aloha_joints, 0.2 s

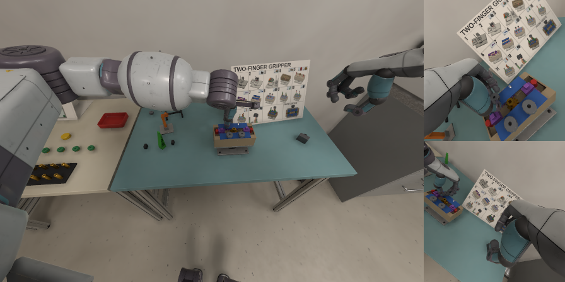R joints 124 77 -84 125 84 -67 25, 614 -298 299, 0 0 -100, 90 43 0, 13, tips 24 34 133, 26 82 135, 9 54 93. L joints 113 39 -96 121 47 -82 88, 672 30 130, 2 0 -100, -100 -1 -2, 21, tips 21 -37 154, 34 -79 154, 9 -79 155. Torso joints 457. Base. Head 11 51. Camera 203 13 560, 62 12 -77, 18 -98 0
[1.981, 0.675, -1.672, 2.120, 0.813, -1.430, 1.538, 0.18, 0.021, -0.037, 0.154, 0.034, -0.079, 0.154, 0.009, -0.079, 0.155, 2.159, 1.344, -1.462, 2.183, 1.472, -1.164, 0.442, 0.11, 0.024, 0.034, 0.133, 0.026, 0.082, 0.135, 0.009, 0.054, 0.093, 0.457, 0.000, 0.000, 0.000, 0.185, 0.885]

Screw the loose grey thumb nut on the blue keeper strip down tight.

[1.998, 0.755, -1.690, 2.111, 0.885, -1.160, 1.191, 0.18, 0.022, -0.036, 0.153, 0.034, -0.076, 0.154, 0.009, -0.080, 0.155, 2.159, 1.342, -1.462, 2.183, 1.471, -1.165, 0.444, 0.12, 0.024, 0.034, 0.133, 0.025, 0.082, 0.135, 0.009, 0.054, 0.093, 0.457, 0.000, 0.000, 0.000, 0.185, 0.885]
